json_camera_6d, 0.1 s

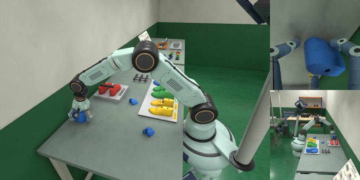R -316 159 818, -19 77 61, -88 -41 25, 73, tips 0 -44 147, 38 22 147, -39 22 147. Base. Camera 598, -1 -84 -54
{"arm": {"position": [-0.316, 0.159, 0.818], "rotation": [-0.443, 0.484, -0.755, -0.876, -0.414, 0.248], "gripper": 0.073, "thumb": [0.000, -0.044, 0.147], "index": [0.038, 0.022, 0.147], "middle": [-0.039, 0.022, 0.147]}, "base": [0.000, 0.000, 0.000]}

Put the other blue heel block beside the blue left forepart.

{"arm": {"position": [-0.316, 0.159, 0.818], "rotation": [-0.443, 0.484, -0.755, -0.875, -0.415, 0.248], "gripper": 0.071, "thumb": [0.000, -0.041, 0.147], "index": [0.036, 0.021, 0.147], "middle": [-0.036, 0.021, 0.147]}, "base": [0.000, 0.000, 0.000]}
